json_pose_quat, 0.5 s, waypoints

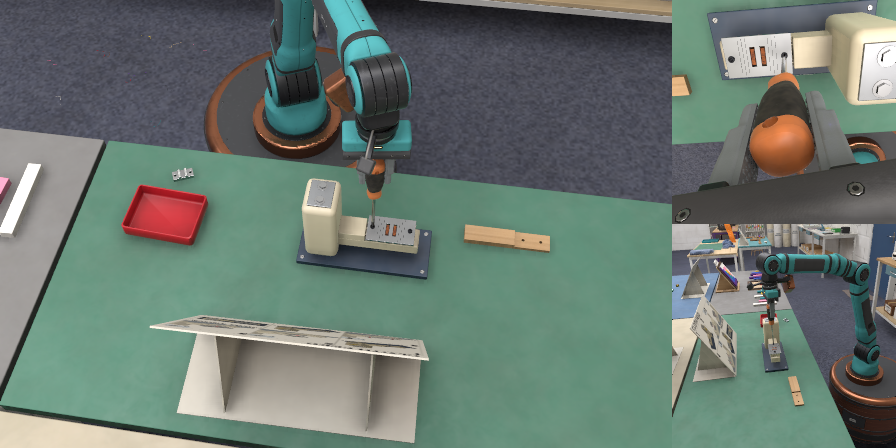R 725 289 246, 0 0 -100, 14 -99 0, 33. Camera 1518 351 1295, -54 -9 -83, -14 99 -2
{"arm": {"position": [0.725, 0.289, 0.246], "rotation": [0.000, 0.998, 0.069, 0.000], "gripper": 0.033}}

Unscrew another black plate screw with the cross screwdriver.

{"arm": {"position": [0.726, 0.289, 0.251], "gripper": 0.024}}
